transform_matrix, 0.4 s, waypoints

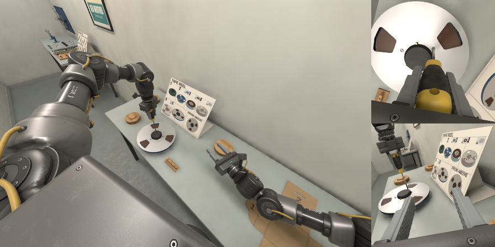R 497 97 211, 50 86 -9, 86 -50 0, 55. L 550 534 184, 0 -1 -100, 100 -3 0, 33. Base. Head 30 46. Camera 120 40 753, 60 35 -72, 50 -87 0
right matrix: 0.044 0.865 0.500 0.497 0.075 -0.502 0.862 0.097 0.996 0.000 -0.087 0.211; gripper: 0.055
left matrix: 0.030 1.000 -0.002 0.550 1.000 -0.030 -0.007 0.534 -0.007 -0.002 -1.000 0.184; gripper: 0.033
base: 0.000 0.000 0.000
head: 0.522 0.804

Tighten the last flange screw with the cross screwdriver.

right matrix: 0.059 0.866 0.497 0.498 0.073 -0.500 0.863 0.097 0.996 -0.014 -0.093 0.211
left matrix: 0.787 0.617 0.000 0.549 0.617 -0.787 -0.003 0.535 -0.002 0.003 -1.000 0.182; gripper: 0.000
